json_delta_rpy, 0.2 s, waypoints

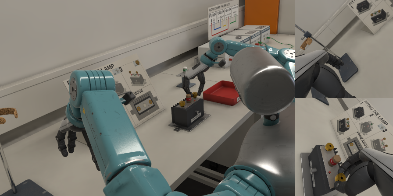R 569 -285 113, -1 -1 -100, 78 63 -1, 17, tips 16 31 124, 23 63 125, 6 63 125. L 429 398 232, 0 0 -100, -100 0 0, 96, tips 15 12 123, 21 -106 124, 4 -106 125. Base. Camera -86 704 603, 64 -67 -39, -75 -65 -10

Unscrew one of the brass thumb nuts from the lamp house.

{"right": {"position": {"x": 0.0, "y": 0.0, "z": -2.0}, "rotation": {"roll": 0.4, "pitch": -0.3, "yaw": 1.0}, "grip": 0.02, "thumb": {"thumb_x": 0.0, "thumb_y": 2.0, "thumb_z": 0.0}, "index": {"index_x": 0.0, "index_y": -1.0, "index_z": 0.0}, "middle": {"middle_x": 0.0, "middle_y": -1.0, "middle_z": 0.0}}, "left": {"position": {"x": 0.4, "y": 0.1, "z": -0.7}}, "base": {"forward": 0.1, "left": -0.5, "turn_left": 0.0}}
